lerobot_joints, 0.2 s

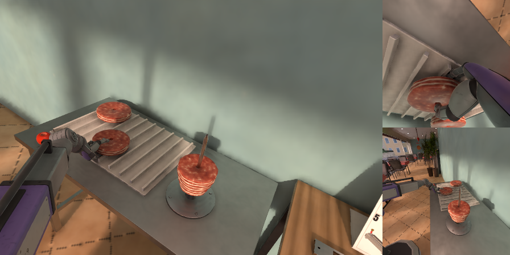R joints -58 82 135 -26 -43 -117, 537 586 61, 94 29 -19, -26 23 -94, 55, tips 15 16 122, 25 84 123, 6 88 123, -8 32 78, -18 32 70. Torso joints 580. Base. Camera 229 -139 725, 63 54 -56, 73 -66 17
{"j1.pos": -57.7, "j2.pos": 81.5, "j3.pos": 134.8, "j4.pos": -26.0, "j5.pos": -43.1, "j6.pos": -116.6, "grip.pos": 59, "thumb_x.pos": 14.7, "thumb_y.pos": 16.3, "thumb_z.pos": 122.2, "index_x.pos": 24.5, "index_y.pos": 84.0, "index_z.pos": 122.8, "middle_x.pos": 6.2, "middle_y.pos": 87.8, "middle_z.pos": 123.2, "ring_x.pos": -8.5, "ring_y.pos": 31.7, "ring_z.pos": 78.3, "little_x.pos": -17.9, "little_y.pos": 32.0, "little_z.pos": 70.4, "t1.pos": 580.3, "forward.pos": 0.0, "left.pos": 0.0, "turn_left.pos": 0.0}

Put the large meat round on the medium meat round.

{"j1.pos": -59.4, "j2.pos": 82.2, "j3.pos": 146.7, "j4.pos": -31.3, "j5.pos": -48.4, "j6.pos": -119.4, "grip.pos": 57, "thumb_x.pos": 14.6, "thumb_y.pos": 16.8, "thumb_z.pos": 122.2, "index_x.pos": 24.1, "index_y.pos": 81.7, "index_z.pos": 122.9, "middle_x.pos": 6.1, "middle_y.pos": 87.8, "middle_z.pos": 123.2, "ring_x.pos": -8.5, "ring_y.pos": 31.0, "ring_z.pos": 76.7, "little_x.pos": -17.6, "little_y.pos": 32.2, "little_z.pos": 71.0, "t1.pos": 580.6, "forward.pos": 0.0, "left.pos": -0.1, "turn_left.pos": 0.0}
